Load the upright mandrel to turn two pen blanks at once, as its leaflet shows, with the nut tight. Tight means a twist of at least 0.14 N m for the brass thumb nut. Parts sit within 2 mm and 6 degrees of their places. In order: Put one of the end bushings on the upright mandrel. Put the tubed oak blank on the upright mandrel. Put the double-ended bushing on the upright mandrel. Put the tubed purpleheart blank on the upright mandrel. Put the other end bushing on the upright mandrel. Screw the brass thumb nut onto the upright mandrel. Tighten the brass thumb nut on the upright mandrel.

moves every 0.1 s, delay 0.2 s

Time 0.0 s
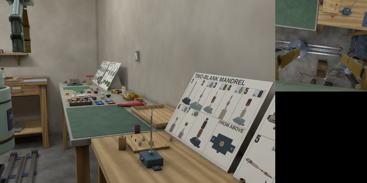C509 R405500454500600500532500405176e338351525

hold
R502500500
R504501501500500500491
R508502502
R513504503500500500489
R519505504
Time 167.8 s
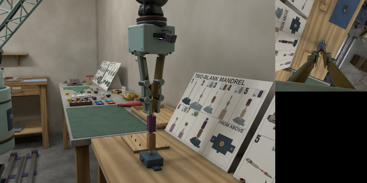C509 R512541433501600500411501454018e416419493

R500500500500535500500
R500500500500536500500
R500500500500536500500
R500500500500535500500
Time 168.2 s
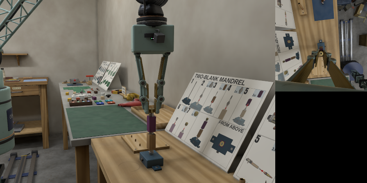C509 R512541433501600500400501505018e416419493

R500500500500535500500
R500500500500536500500
R500500500500536500500
R500500500500536500500
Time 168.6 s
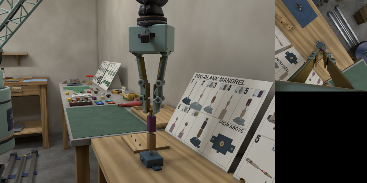C509 R512541433501600500412501548018e416419493

R500500500500536500500
R500500500500535500500
R500500500500535500500
R500500500500536500500
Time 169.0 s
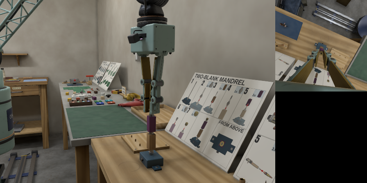C509 R512541433501600499449501586018e417419493

R500500500500527500500
R500500500500512500500
hold
hold
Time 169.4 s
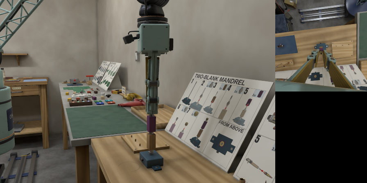C509 R512541433500600499497501600018e417420493

R500500500500500500515
R500500500500500500512
hold
hold
hold
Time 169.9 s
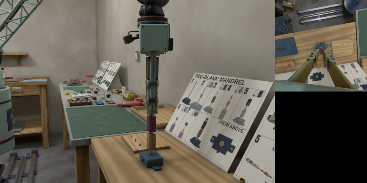C509 R512541433500600499497501600030e417420493

hold
R500500500500497500500
R500500500500484500500
R500500500500471500500
R500500500500465500500
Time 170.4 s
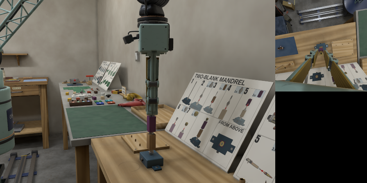C509 R512541433500600499495501600031e417420493

R500500500500464500500
R500500500500464500500
R500500500500464500500
R500500500500464500500
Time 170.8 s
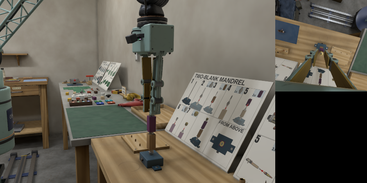C509 R512541433501600499445501584031e417419493

R500500500500464500500
R500500500500465500500
R500500500500465500500
R500500500500465500500
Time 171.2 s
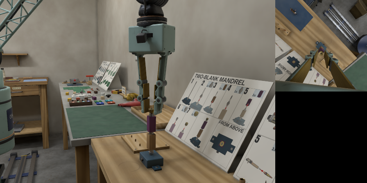C509 R512541433501600499410501544031e416419493

R500500500500464500500
R500500500500464500500
R500500500500465500500
R500500500500465500500
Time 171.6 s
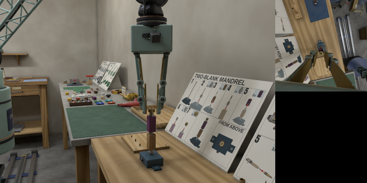C509 R512541433501600500400501493031e416419493

R500500500500464500500
R500501500500464500500
R500500500500464500500
R500500500500464500500
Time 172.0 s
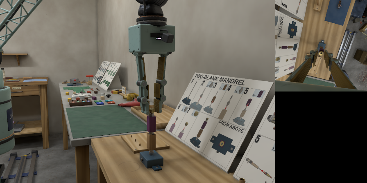C509 R512541433501600500414501450031e416419493

R500500499500464500500
R500500499500465500500
R501500500500465500500
R500499500500464500500
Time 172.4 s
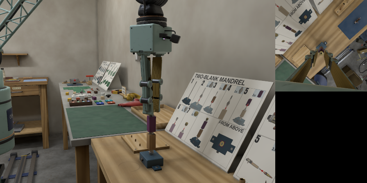C509 R512541434501600501451501413031e416420493

R500500500500470500500
R499500500500484500500
R500500501500495500500
hold
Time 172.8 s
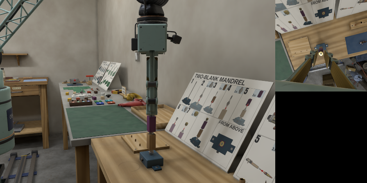C509 R512541433500600501502501400031e417420492

R500500500
hold
hold
hold
R500500500500500500470
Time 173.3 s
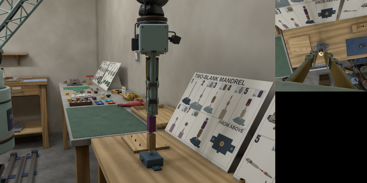C509 R512541434500600501503501400031e417420493

hold
hold
hold
hold
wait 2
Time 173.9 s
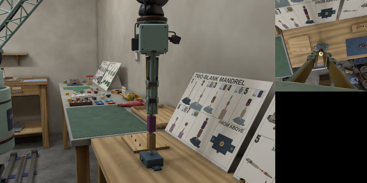C509 R512541434500600501503501400019e417420493

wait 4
R500500500500506500500
R500500500500519500500
R500500500500531500500
R500500500500535500500
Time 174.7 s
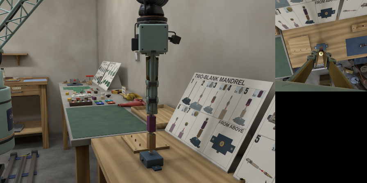C509 R512541434500600501500501400018e417420493

R500500500500535500500
R500500500500536500500
R500500500500536500500
R500500500501536500500
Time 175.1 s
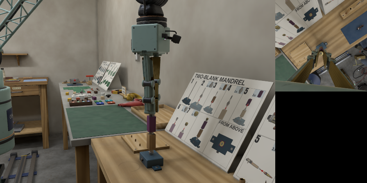C509 R512541433501600501454501411018e416420493

R500500500501536500500
R500500500500535500500
R500500500500535500500
R500500500500536500500
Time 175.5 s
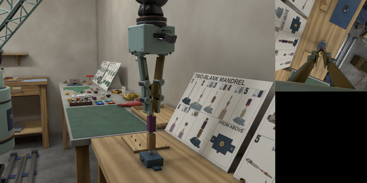C509 R512541433501600501412501453018e416419493

R500500500501536500500
R500500500500536500500
R500500500500536500500
R500500500500536500500
